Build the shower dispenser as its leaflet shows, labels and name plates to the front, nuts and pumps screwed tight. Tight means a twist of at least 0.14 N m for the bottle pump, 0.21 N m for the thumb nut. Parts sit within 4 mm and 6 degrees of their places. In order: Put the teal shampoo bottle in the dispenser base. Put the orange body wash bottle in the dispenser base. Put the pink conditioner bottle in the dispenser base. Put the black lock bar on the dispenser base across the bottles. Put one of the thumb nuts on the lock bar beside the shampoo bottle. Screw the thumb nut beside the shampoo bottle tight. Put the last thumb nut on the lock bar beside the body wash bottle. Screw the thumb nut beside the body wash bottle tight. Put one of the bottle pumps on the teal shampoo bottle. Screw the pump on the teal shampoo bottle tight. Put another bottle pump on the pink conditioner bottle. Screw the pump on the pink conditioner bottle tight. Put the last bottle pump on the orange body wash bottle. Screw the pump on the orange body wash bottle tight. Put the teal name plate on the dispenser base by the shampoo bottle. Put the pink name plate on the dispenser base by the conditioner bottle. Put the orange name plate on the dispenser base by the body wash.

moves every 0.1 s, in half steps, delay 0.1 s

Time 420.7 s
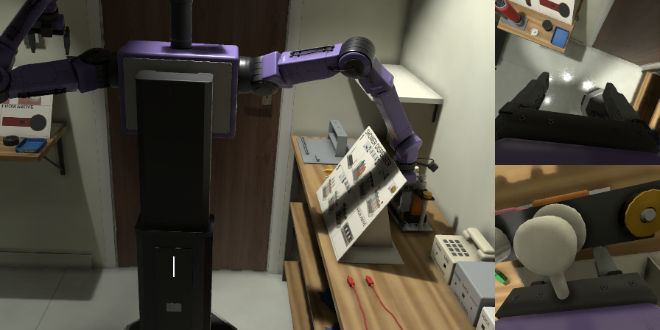C524 R635688609511599501507500400051e578568595 L342594670485590541597507522094e331599587

R495382505497498503500
R488374514495496505519
R487378536489494512500
R486384558485494519500
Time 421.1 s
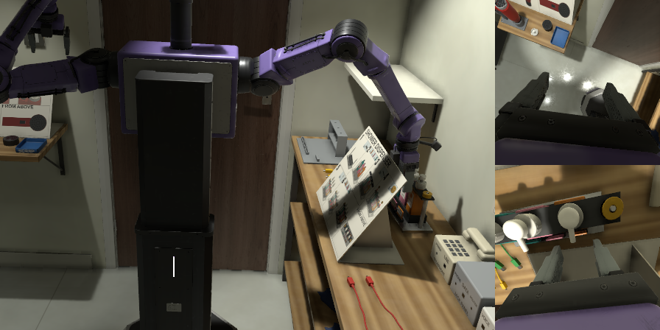C524 R633670610510599499507498400068e571556593 L342594670485590541597507522094e331599587

R489392578485494521500
R494396583486494517500
R495412571
R495430552498496501500
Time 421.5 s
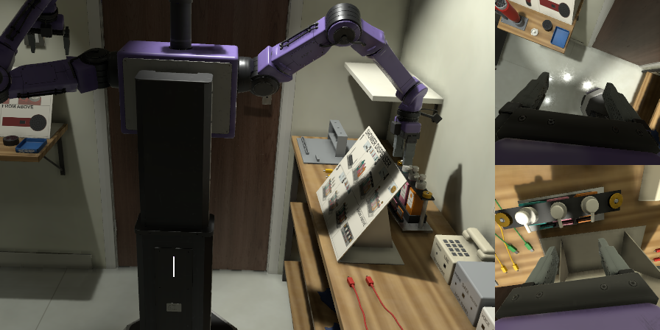C524 R632654619502600492511492401070e567548599 L342594670485590541597507522094e331599587

R493444537503494497500e480484491
R490450531505494495500e483514444
R491452529505494495500e492568391
R489456526506494493500e500626358
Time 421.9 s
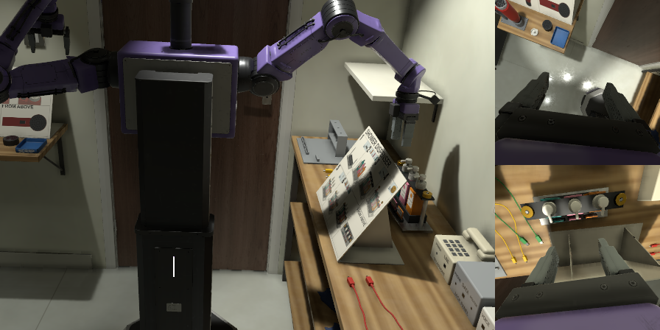C524 R630641628502600491514491401070e565545599 L342594670485590541597507522094e331599587

R493458519507496487500e503662363
R494458515508496485500e503666394
R492458515508496485500e501648428
R488458516510496486500e501630455
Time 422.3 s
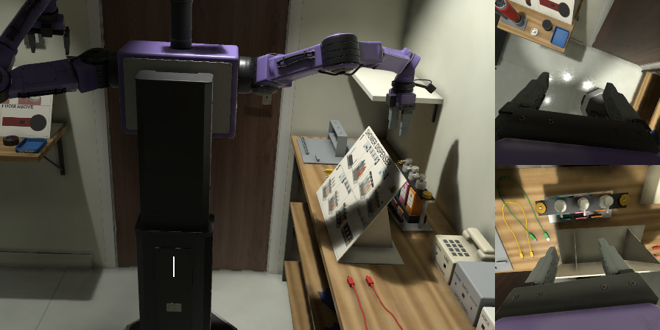C524 R628634632507600495517494402070e564567577 L342593670485590541597507522094e331599587

R482458516510494486500e501624471
R480462514509494488500e502610484
R486474507e500574492
R493486502
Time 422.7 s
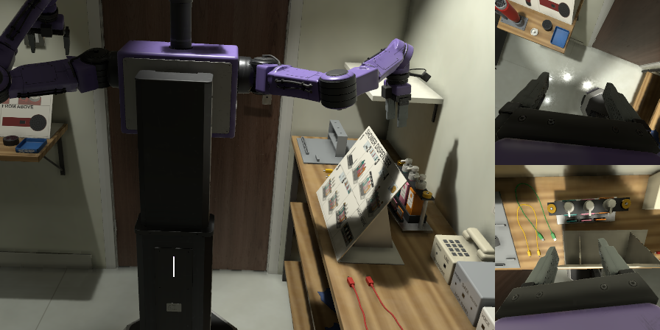C524 R626627635515599501520498402070e564588571 L342594670485590541597507522094e331599587

hold
hold
R500500502500500500500
hold
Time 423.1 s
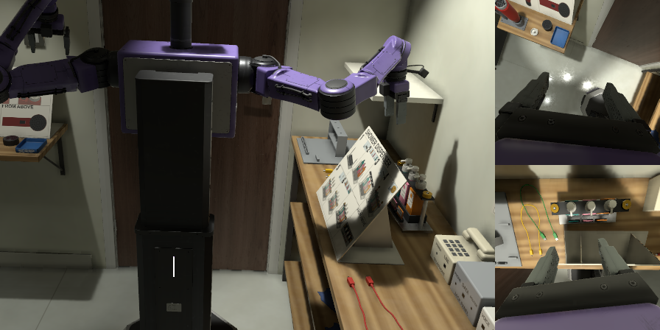C524 R625625635517599502521499402070e564592571 L342594670485590541597507522094e331599587

hold
hold
hold
hold
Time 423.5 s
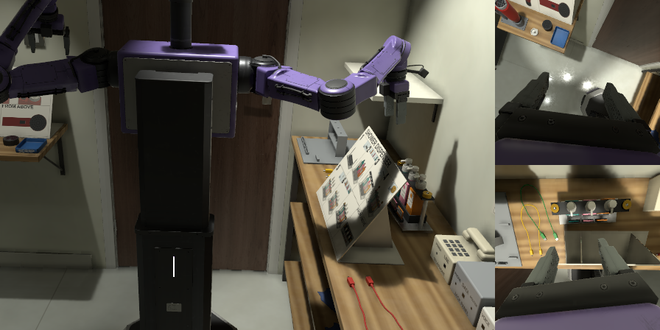C524 R625625635517599502521499402070e564592571 L342594670485590541597507522094e331599587

hold
hold
hold
hold
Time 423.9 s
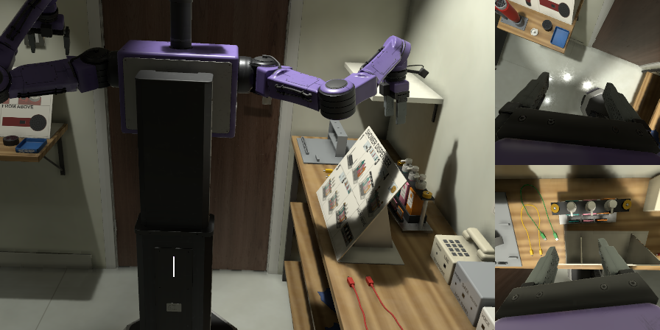C524 R625625635517599502521499402070e564592571 L342594670485590541597507522094e331599587

done
